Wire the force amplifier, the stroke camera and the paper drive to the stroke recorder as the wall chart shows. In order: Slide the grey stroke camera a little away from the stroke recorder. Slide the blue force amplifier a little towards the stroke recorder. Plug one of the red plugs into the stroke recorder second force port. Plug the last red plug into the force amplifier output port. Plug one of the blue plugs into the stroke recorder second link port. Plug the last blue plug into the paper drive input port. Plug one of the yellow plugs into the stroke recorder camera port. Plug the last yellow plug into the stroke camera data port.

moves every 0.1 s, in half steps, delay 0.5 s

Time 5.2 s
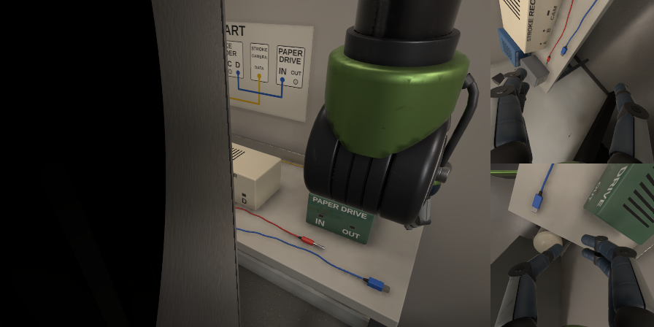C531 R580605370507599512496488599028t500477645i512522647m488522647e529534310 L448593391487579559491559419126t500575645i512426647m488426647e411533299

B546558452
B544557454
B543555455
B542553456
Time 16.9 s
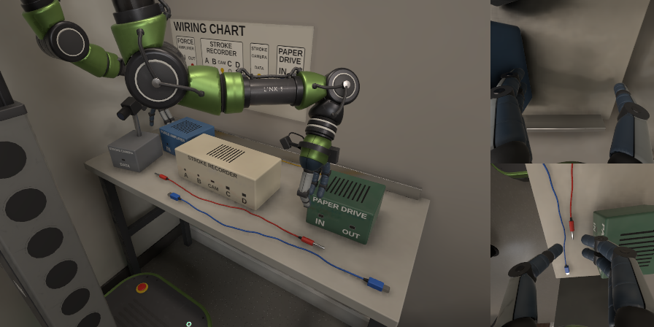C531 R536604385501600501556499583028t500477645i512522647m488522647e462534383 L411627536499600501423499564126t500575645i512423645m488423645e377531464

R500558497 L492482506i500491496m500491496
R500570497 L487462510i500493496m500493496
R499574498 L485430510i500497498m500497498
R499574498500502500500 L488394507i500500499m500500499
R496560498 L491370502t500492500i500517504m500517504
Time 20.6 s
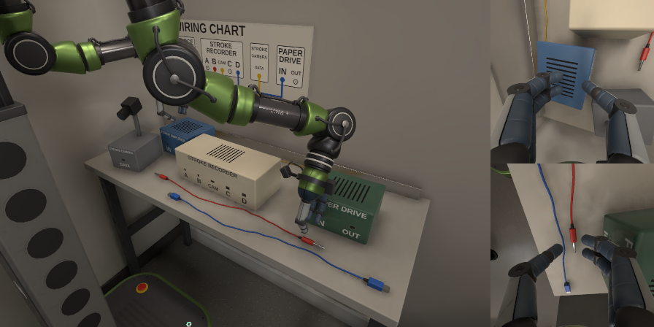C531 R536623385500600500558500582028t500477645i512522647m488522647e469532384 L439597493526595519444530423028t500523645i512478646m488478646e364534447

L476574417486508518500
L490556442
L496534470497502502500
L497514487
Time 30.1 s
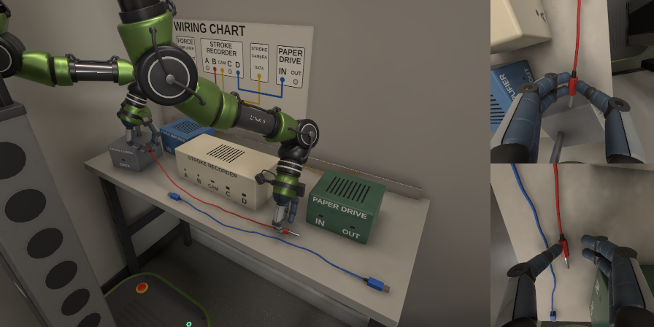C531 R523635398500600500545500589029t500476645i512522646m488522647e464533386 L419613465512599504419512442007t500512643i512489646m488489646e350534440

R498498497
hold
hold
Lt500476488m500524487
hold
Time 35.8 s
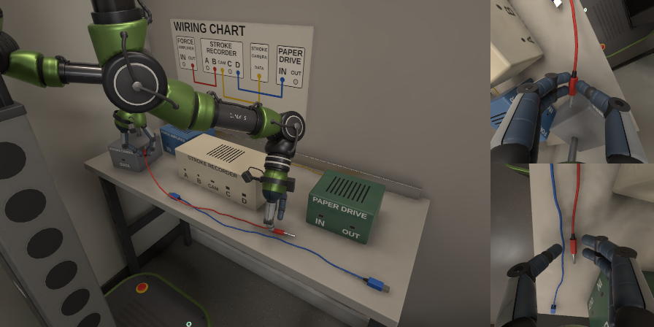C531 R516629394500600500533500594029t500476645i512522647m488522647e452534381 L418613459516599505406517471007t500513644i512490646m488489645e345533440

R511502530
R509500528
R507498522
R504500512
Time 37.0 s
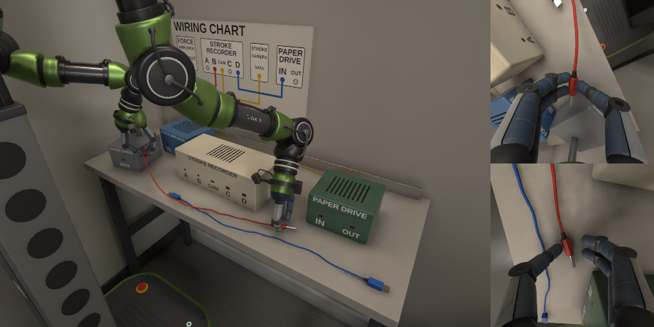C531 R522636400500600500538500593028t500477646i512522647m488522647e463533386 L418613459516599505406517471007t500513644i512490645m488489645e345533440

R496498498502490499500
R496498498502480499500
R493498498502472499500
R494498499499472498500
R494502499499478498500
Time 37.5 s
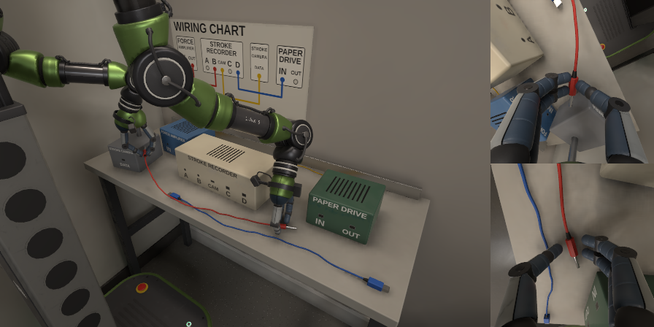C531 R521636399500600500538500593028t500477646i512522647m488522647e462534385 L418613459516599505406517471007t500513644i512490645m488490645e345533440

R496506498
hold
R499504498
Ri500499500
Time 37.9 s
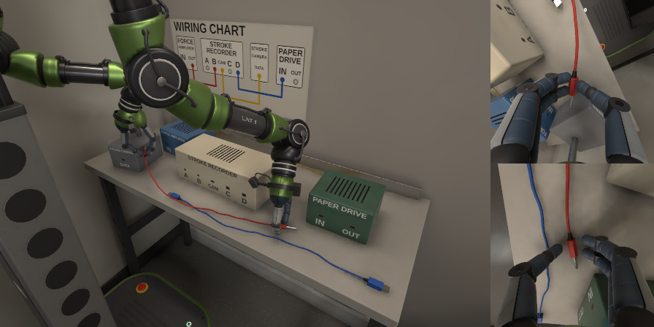C531 R521636398500600500527500596028t500477646i512522647m488522647e460534385 L418613459516599505406517471007t500513644i512490645m488490645e345533440

hold
hold
hold
Rt500504500i500495500m500495500
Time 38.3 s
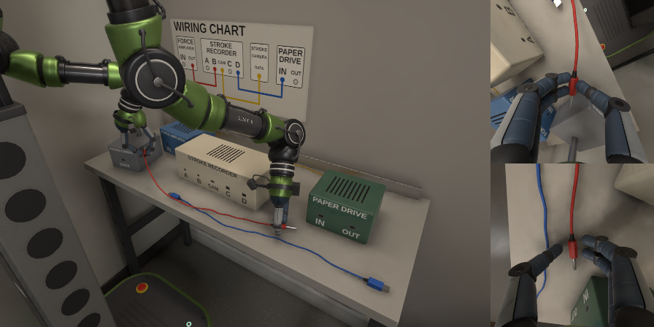C531 R520636398500600500520500598028t500477646i512523647m488522647e458534384 L418613459516599505406517471007t500513644i512490645m488490645e345533440

Rt500505500
Rt500505500i500495500m500494500
Rt500505500i500495500m500494500
Rt500505500i500495500m500495500
Rt500505500i500495500m500494500
Rt500505500i500495500m500494500
Rt500505500i500495500m500494500
Rt500504498i500497498m500496498
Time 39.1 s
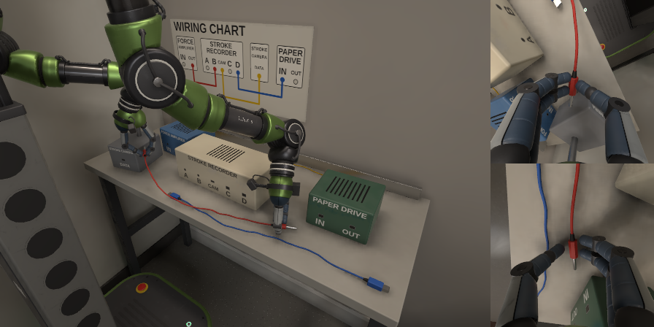C531 R520636398500600500520500598020t500480646i512518647m488517647e458534384 L418613459516599505406517471007t500513644i512490645m488490645e345533440

Rt500514493i500490495m500490495
Rt500522488i500484492m500483491
Rt500524487i500481492m500481491
Rt500523488
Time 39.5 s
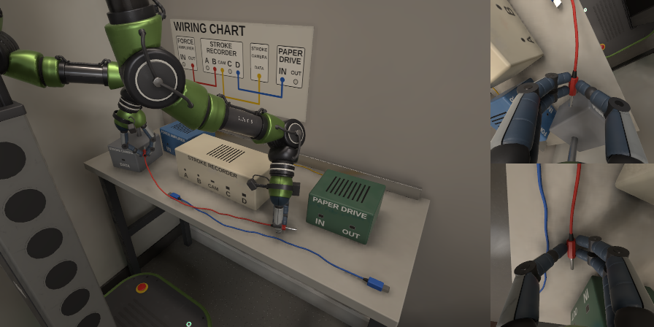C531 R520636398500600500520500598011t500484646i512514647m488512647e458534384 L418613459516599505406517471007t500513644i512490645m488490645e345533440

Ri500482492
Rt500522489
hold
hold
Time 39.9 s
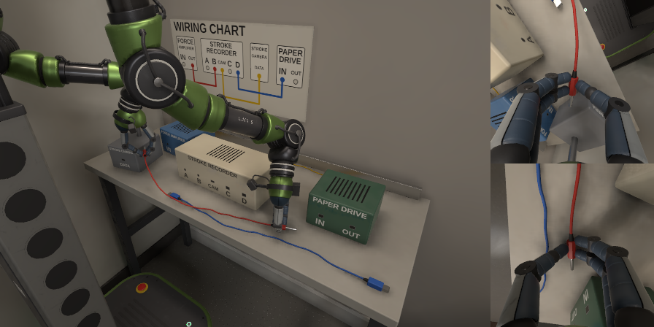C531 R520637398500600500520500598007t500487644i512512646m488510646e458534384 L418613459516599505406517471007t500513644i512490645m488490645e345533440

R497498500
R497492500
R497486500
R500480500
R499476498
R499476498
R499482498
hold
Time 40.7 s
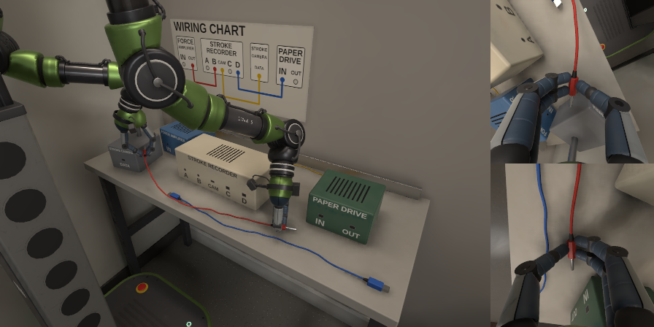C531 R520636398500600500520500598007t500487644i512512646m488510646e458534384 L418613459516599505406517471007t500513644i512490645m488490645e345533440

hold
hold
R497498500
hold
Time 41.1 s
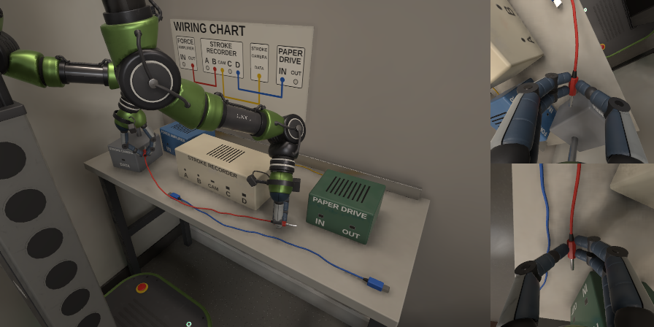C531 R520633398501600500520500598007t500487644i512512646m488510646e456534383 L418613459516599505406517471007t500513644i512490645m488490645e345533440

R490492487 L496500495500504500500
R478480469 L493500488501512502500
R452472462500492500500 L487500477502520503500
R421468474500478500500 L482500468504528502500
R399474498500466500500 L477498467504534502500
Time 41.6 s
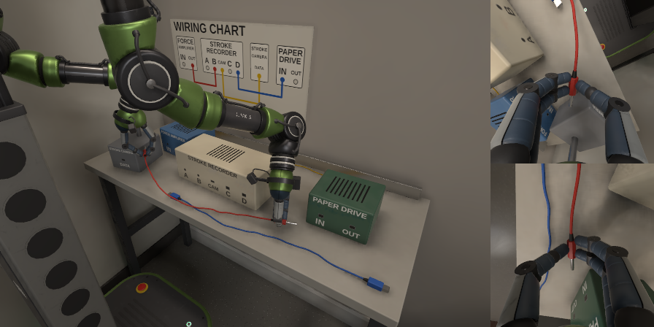C531 R520632398500600500520500598007t500487644i512512646m488510646e456534383 L418613459516599505406517471007t500513644i512490645m488490645e345533440

R393482526500456500500 L475496474504538502500
R394492543500452500500 L475496484502538503500
R398498552500450500500 L473494495504538505500
R401500555501450502500i500481491m500480490 L472492507504538505500
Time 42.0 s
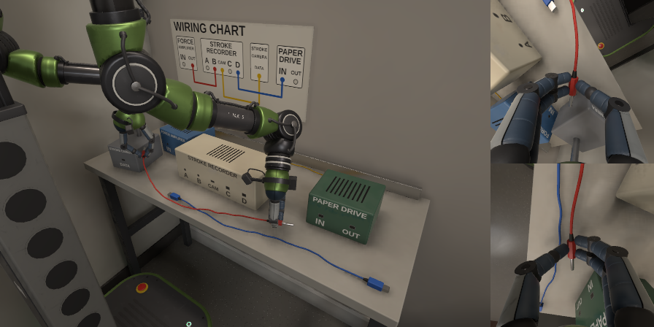C531 R516629394500600500518500598007t500487644i512512646m488510646e451534380 L417613457515599505404516478007t500513644i512490645m488490645e344533440

R402500557501450502500 L469490512504538505500
R402500560501450502500 L464488518503538508500
R401500558501450502500 L459486522503538510500
R401500558501450502500 L454484526503538513500
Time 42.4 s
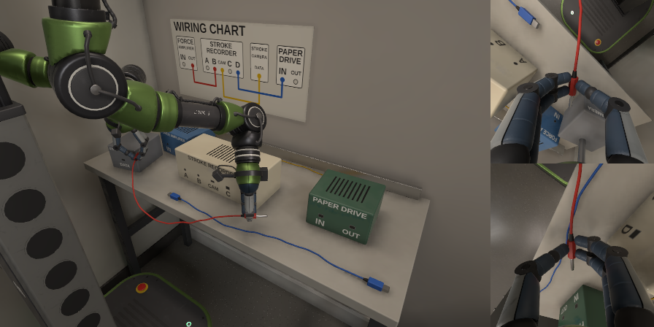C531 R499626399501600499494501600007t500487644i512512646m488510646e437533370 L412613453515599504401515499007t500513644i512490645m488490645e340532442

R401500558501450502500 L448484528501536514500
R401500558502450503500 L452484530500536513500
R400500561502450503500 L458486531501536512500
R400500561502450503500 L472488532502538509500
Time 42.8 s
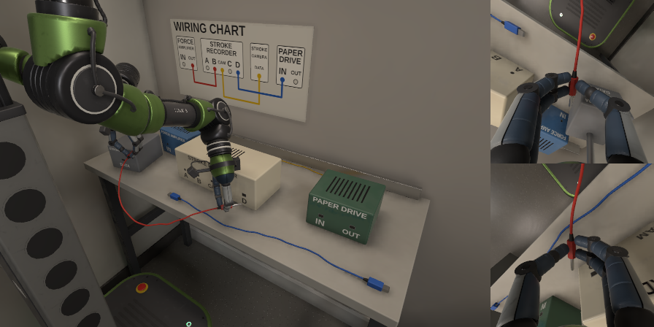C531 R483626408501600499466501594007t500487644i512512646m488510646e438531360 L407611455512599503403512521007t500513644i512490645m488490645e336531441

R403500564501450502500t500521490 L480490533501538507500
R420502566500456503500 L493492533499536506500
R449504568500466503500 L504494530501530504500
R476504557500478503500 L509498524501522504500
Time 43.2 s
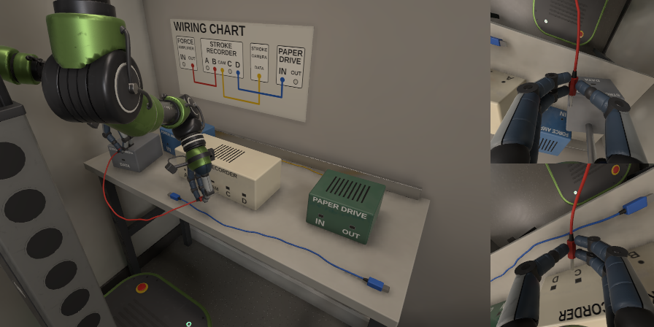C531 R467626418501600500440501580007t500487644i512512646m488510646e447531356 L399609460505600501409505541007t500513644i512490645m488490645e331529440

R493502536 L508500514
hold
hold
hold
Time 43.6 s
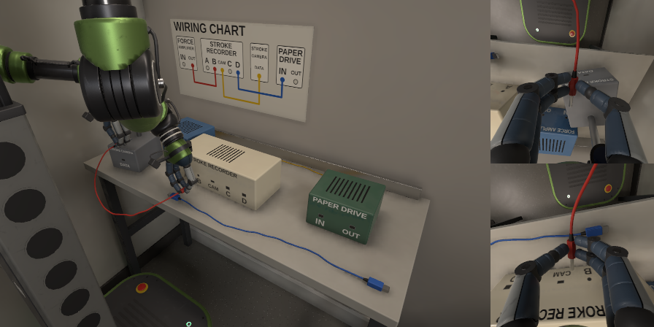C531 R452626428501600500421501561007t500487644i512512646m488510646e454532362 L396607466502600500420501559007t500513644i512490645m488490645e329528437

hold
Li500523488
hold
R500502500
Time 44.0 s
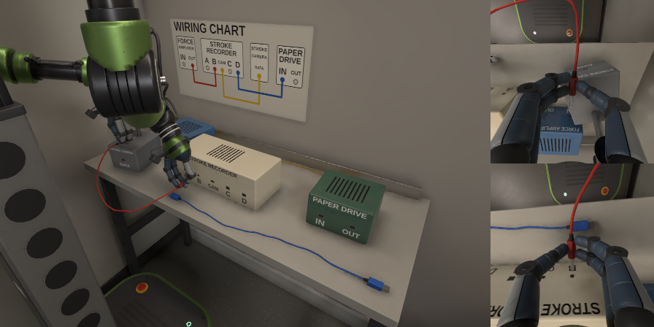C531 R451627435500600500417500556007t500487644i512512646m488510646e454534369 L398607468500600500424500565007t500513644i512490645m488490645e330529437

hold
hold
hold
R505500503
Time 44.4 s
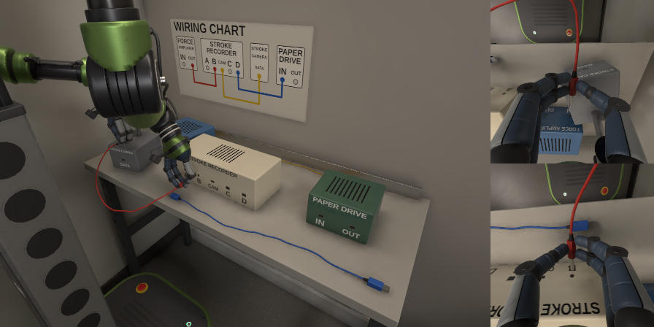C531 R451627435500600500417500556007t500487644i512512646m488510646e454534369 L398607468500600500424500565007t500513644i512490645m488490645e330529437

R512500509
R516500513
R515500516
R516500518
R514500517
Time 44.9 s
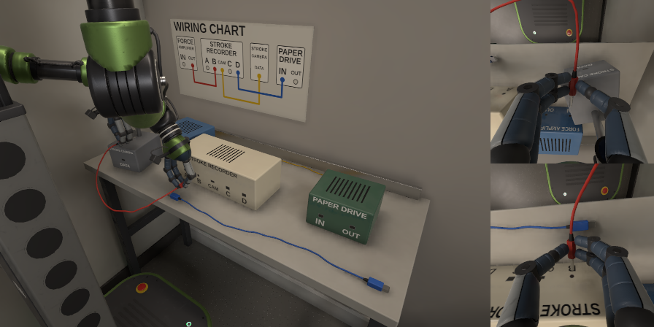C531 R451627435500600500417500556007t500487644i512512646m488510646e453534369 L398607468500600500424500565007t500513644i512490645m488490645e330529437

R510498513
R505498506500498497500
hold
hold
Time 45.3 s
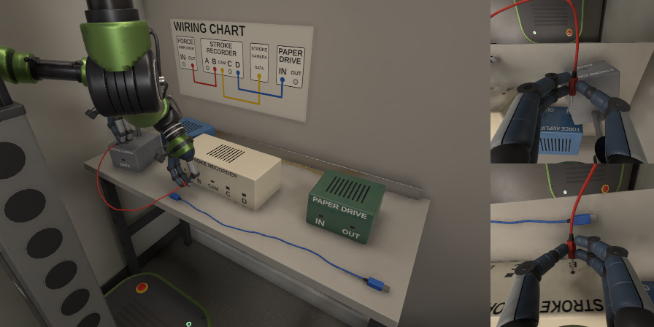C531 R453627437500600500417500556007t500487644i512512646m488510646e453534370 L398607468500600500424500565007t500513644i512490645m488490645e330529437

R499500498500500500500
hold
R501500502
R505500506
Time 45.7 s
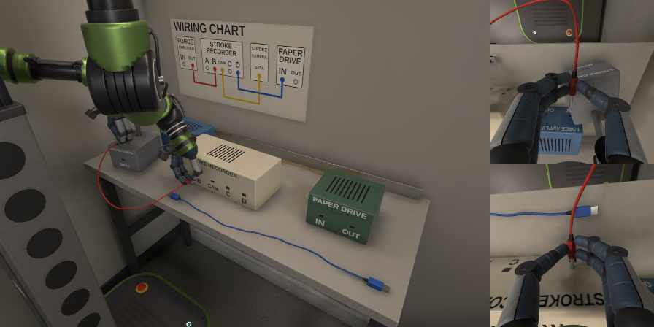C531 R455627439500600500417500555007t500487644i512512646m488510646e452534372 L398607468500600500424500565007t500513644i512490645m488490645e330529437

R507500509
R510500513
R511498514500502500500
R512498516
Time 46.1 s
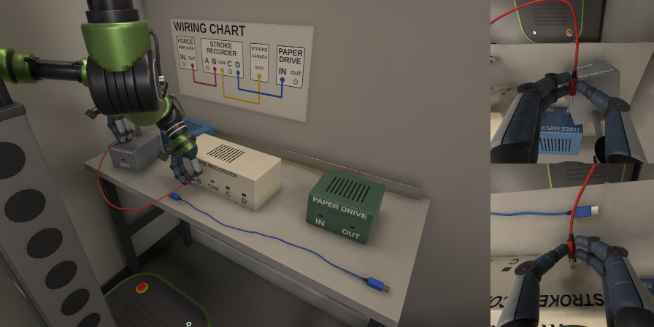C531 R455627439501600500416500555007t500487644i512512646m488510646e452534372 L398607468500600500424500565007t500513644i512490645m488490645e330529437

R512500519
R512500516
R513500520
R516498523
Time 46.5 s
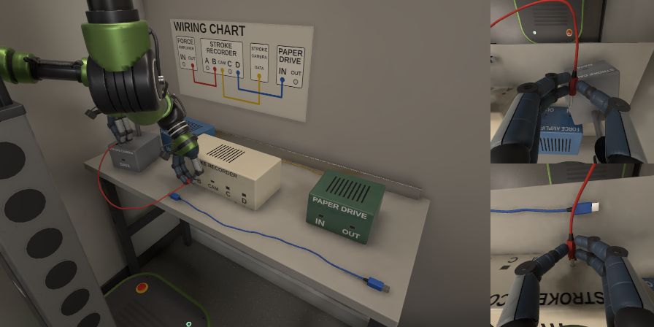C531 R456627440500600500416500555007t500487644i512512646m488510646e452534373 L398607468500600500424500565007t500513644i512490645m488490645e330529437

R517498525t500520491
R517500525t500522488i500482492m500481491
R515500522
hold
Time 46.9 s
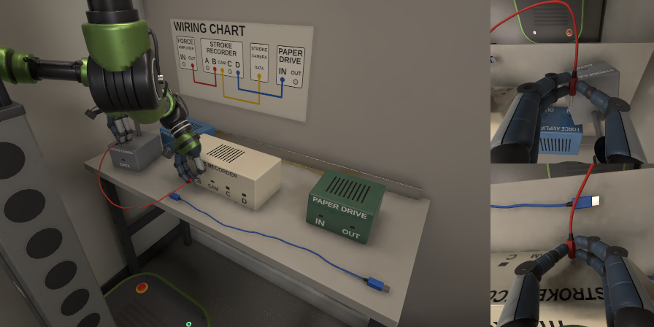C531 R457627442500600499417500556007t500487644i512512646m488511646e451534375 L397607468500600500424500565007t500513644i512490645m488490645e330529437

R510500515501502502500
R505500509
R500500503
R495500497
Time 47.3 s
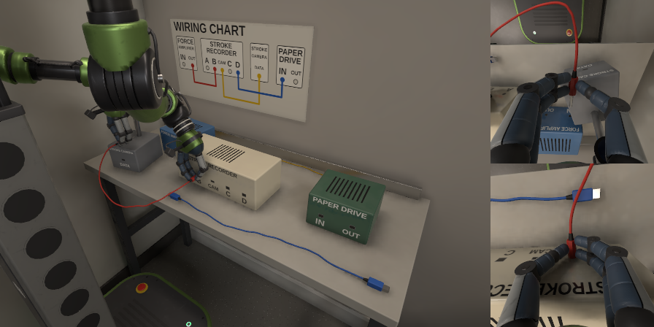C531 R458627444500600499417501555007t500487644i512512646m488511646e451534377 L397607468500600500424500565007t500513644i512490645m488490645e330529437

R493500495
hold
L499498498
hold
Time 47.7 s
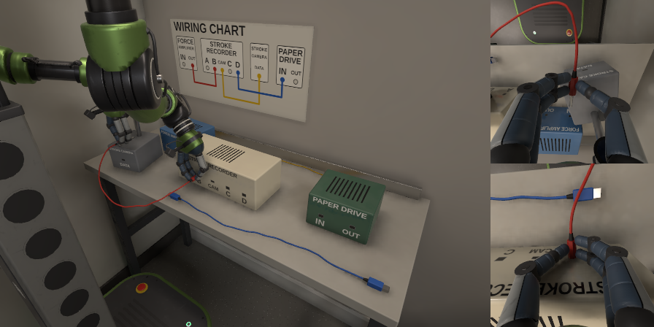C531 R458627444500600500416500555007t500488644i512512646m488511646e451534377 L397607468500600500424500565007t500513644i512490645m488490645e330529437

hold
hold
hold
R499498498500500500500
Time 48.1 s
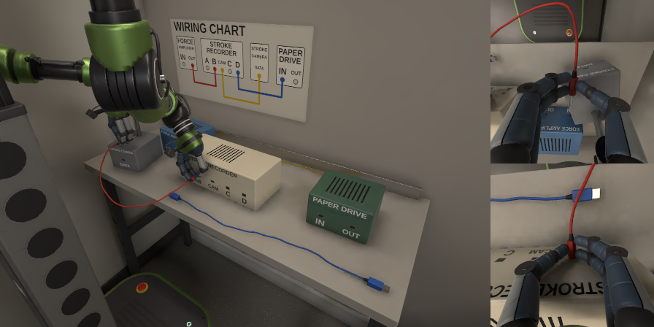C531 R458627444500600500417500555007t500487644i512512646m488511646e451534376 L398607468500600500424500565007t500513644i512490645m488490645e330529437

hold
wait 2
R499498498500500500500
hold
hold
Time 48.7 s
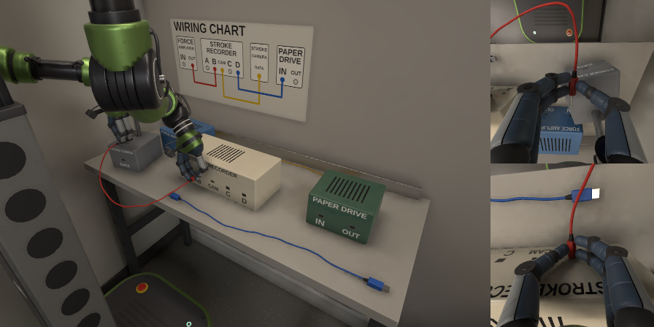C531 R458627444500600500417500556007t500487644i512512646m488511646e451534376 L398607468500600500424500565007t500513644i512490645m488490645e330529437

hold
Rt500516493i500487494m500486494
R498500497t500505499i500496499m500496499
R496500495498502501500t500499500i500501500m500501500
Rt500498500i500502500m500502500
R496500495t500497499i500503499m500503499
Rt500496500i500505500m500505500
Rt500492500i500508500m500509500
Rt500493501
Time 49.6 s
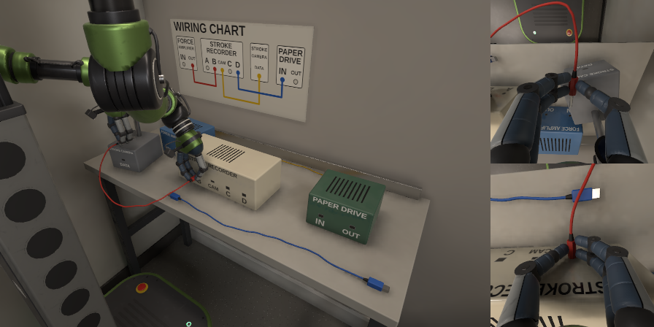C531 R458627444500600501417500555009t500486644i512512647m488511647e451534376 L398607468500600500424500565007t500513644i512490645m488490645e330529437

Rt500497501
Rt500499501
hold
hold
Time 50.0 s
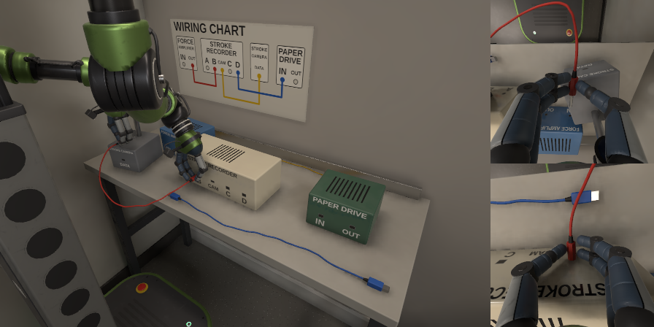C531 R457627443500600500417500556017t500482644i512516646m488515646e451534376 L398607468500600500424500565007t500513644i512490645m488490645e330529437

R498492497
R494470492
R491440489t500505500i500496500m500495500
R493406488
R493384501503502500500t500505500i500496500m500495500
R493388533507506502500t500504500i500496500m500496500
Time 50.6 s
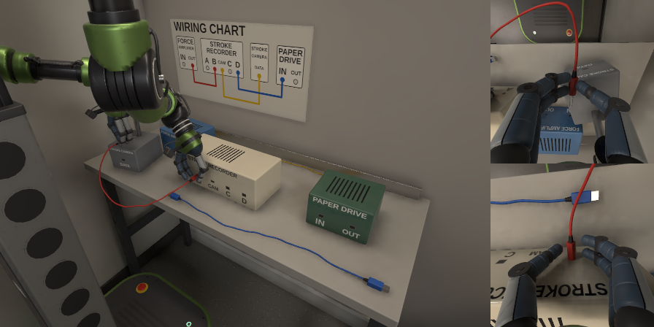C531 R458627443500600500417500556028t500477645i512522646m488522647e451534376 L398607468500600500424500565007t500513644i512490645m488490645e330529437

R491408573514514504500t500504499m500497499
R489440608518522506500t500511496i500492498m500492497
R485466629519530508500t500503499i500499499m500498499 L496498495
R484486638519536511500t500506498i500496499m500495499 L485486478
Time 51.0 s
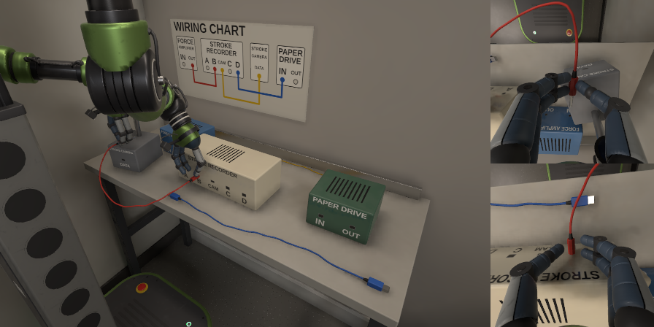C531 R456619442500600500417500556022t500480645i512519646m488519647e452534372 L398607468500600500424500565007t500513644i512490645m488490645e330529437

R482494642519538511500t500494503i500502502m500503502 L481474459499502498500
R483496640519538511500t500495502 L510468449499504496500
R482498639519534511500i500502501 L550476453499504493500
R484500638517530512500 L588500479500500497500
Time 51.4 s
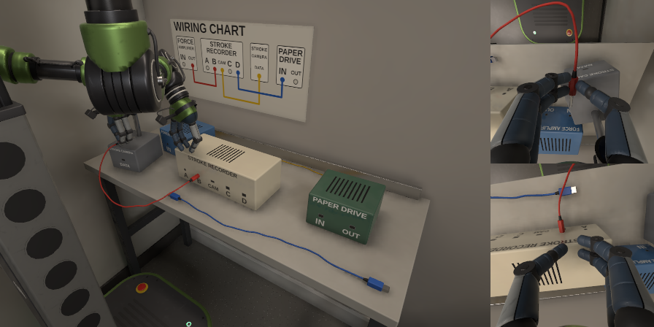C531 R455603451498600507421495561011t500486644i512515646m488514646e452534374 L398607468500600500424500565007t500513644i512490645m488490645e330529437

R485504639514524512500 L605528507500498503500
R486508641510518510500 L606556534
R485510636507512505500 L595576553498498504500
R484514622 L584588561
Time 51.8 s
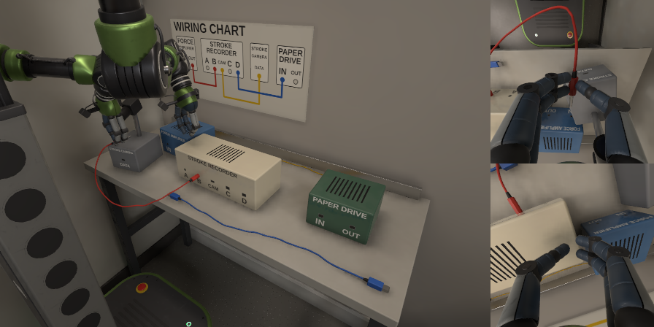C531 R452602475495598518436484575011t500486645i512514647m488513646e450533393 L396604463501600500425501566007t500513644i512490645m488490645e326528439

R484518599 L575590563500498500500
R488526566 L565580556
R494532535 L552564546
R498532514 L532540528
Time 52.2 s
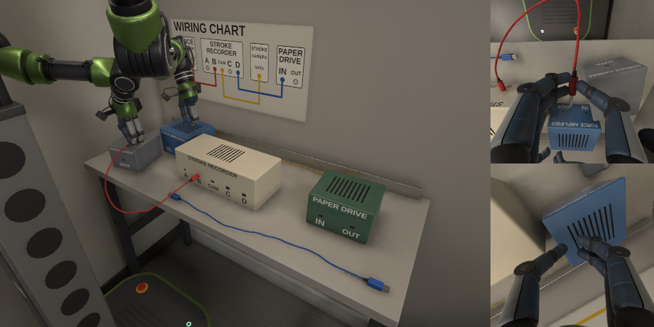C531 R450602496493596526448474581013t500484645i512515647m488515647e449528414 L409606462502600501425501566007t500513644i512490645m488490645e340532442

R501526502
R500520497
R499516496
Rt500497502
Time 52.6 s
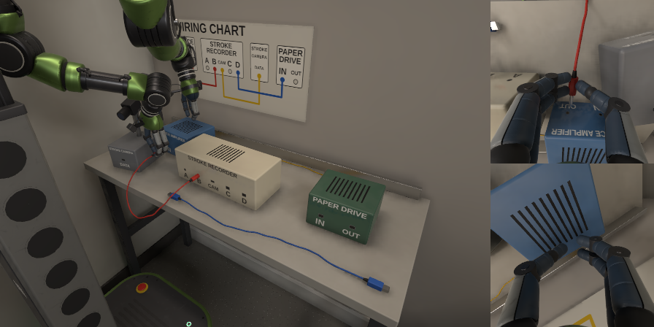C531 R448606517493596528452472583013t500484645i512515647m488515647e448516435 L425622473500600499424500565007t500513644i512490645m488490645e360534444

hold
Rt500494503
Rt500493504
Rt500491504
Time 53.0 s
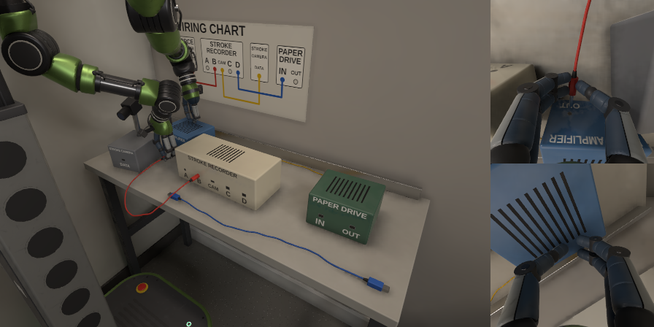C531 R448610519493596528451472583011t500486644i512515647m488515647e447511442 L429627476500600500424500565007t500513644i512490645m488490645e366534446

Lm500524486
Rt500490504 L501500502
Rt500489504 L506500508
Rt500488505 L510500513
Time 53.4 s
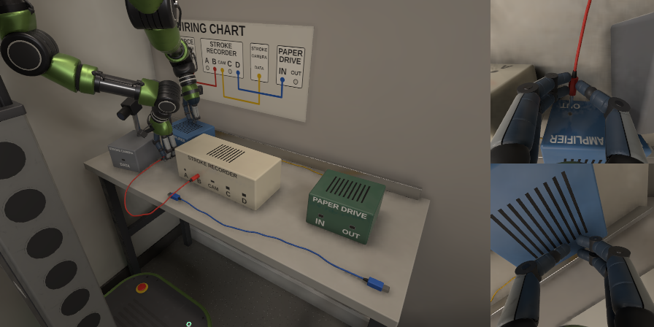C531 R448611519493596528451472583009t500489643i512515647m488515647e447510444 L429627476500600500424500565007t500513644i512490645m488490645e367534446

Rt500488505 L514500514
Rt500488505 L514500514
Rt500488505 L514500514
Rt500487505 L512498516
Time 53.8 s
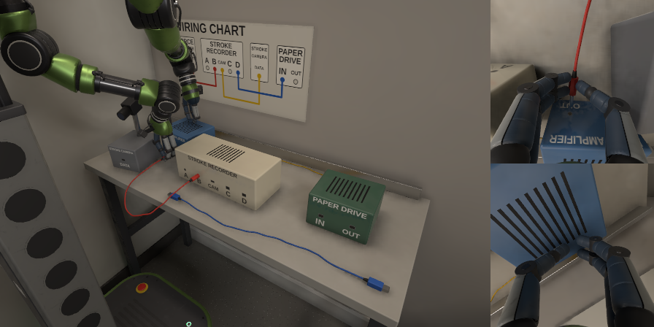C531 R448611519493596528451472583010t500488644i512515647m488515647e447509444 L429627476500600500424500565006t500514644i512490645m488490645e367534446

L511498514
Rt500486504 L510500513
L506500508
Rt500486504
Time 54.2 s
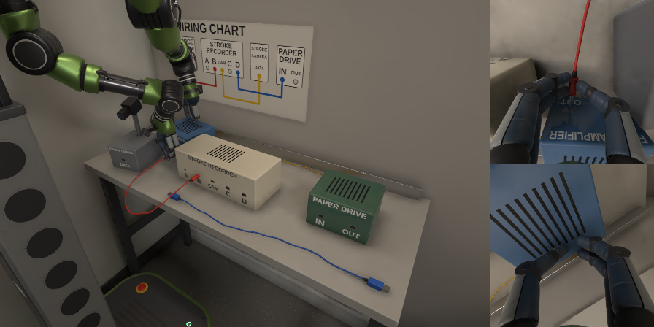C531 R447610520493596528451472583011t500486645i512515647m488515647e447509444 L431627478500600500424500565006t500514644i512490645m488490645e369534446

Rt500486504
Rt500485504
hold
hold
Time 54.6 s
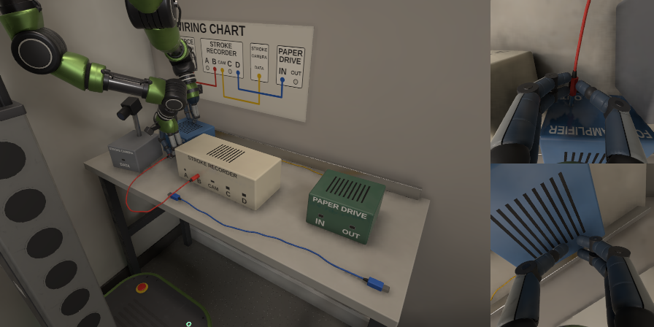C531 R447610520493596528451472583012t500486645i512515647m488515647e447509444 L433627481500600500424500565006t500514644i512490645m488490645e372534447

Rt500485504
hold
Rt500485504 L503500500
hold
Rt500484504
Lt500475487i500522488m500523487
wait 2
R503518490 L504498502
L508498507500502500500
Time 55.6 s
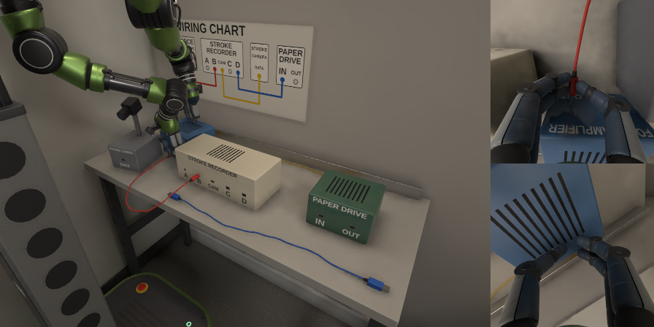C531 R447610520493596528452472583013t500485645i512515647m488515647e447509444 L433627481500600500424500565006t500514644i512490645m488490645e373533448

L511500511
Rt500484504 L511500514
L515500516
L516498518
L515498516
L516498518
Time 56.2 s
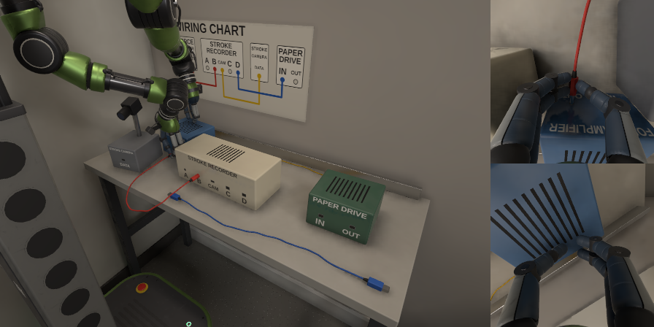C531 R447610520493596528451472583013t500484645i512515647m488515647e447509444 L434627482500600500424500565006t500514644i512490645m488490645e373533448

Rt500483504 L519498521
L523498523
L525498526t500472483i500521489m500520490
L521500524503500500500
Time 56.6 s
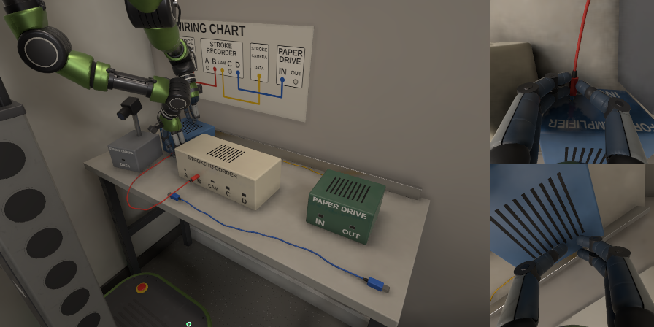C531 R447610520493596528451472583013t500484645i512515647m488515647e447509444 L435627484500600500424500565006t500514644i512490645m488490645e375533449

hold
L517498515502500499500
L513498510
L508498504
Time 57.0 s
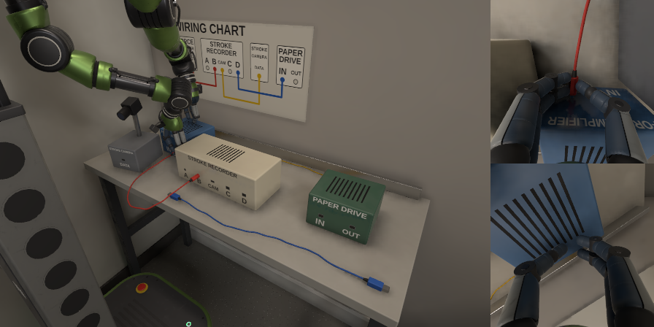C531 R447610520493596529451472583013t500484645i512515647m488515647e447509444 L436627485500600500424500566006t500514644i512490645m488490645e377533450

L503498498
L499498493
hold
L498500494
